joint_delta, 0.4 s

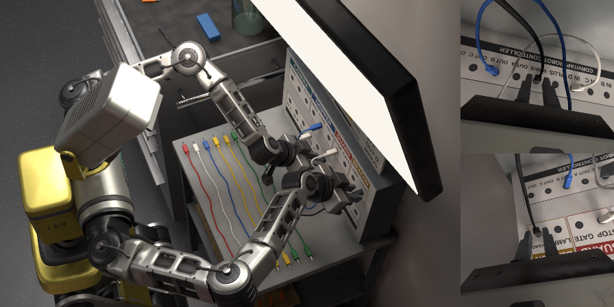R joints 115 42 -113 94 -112 50 -122, 629 -194 211, 75 8 -66, -10 99 0, 22. L joints 107 0 -121 78 -119 62 -81, 610 -20 109, 75 7 -66, -10 99 0, 22. Torso joints 327. Base. Camera 123 -915 1603, 15 54 -83, 96 -28 -1

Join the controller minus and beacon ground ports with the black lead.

R547537488576506533530500 L538516514584509544541500 B500500500
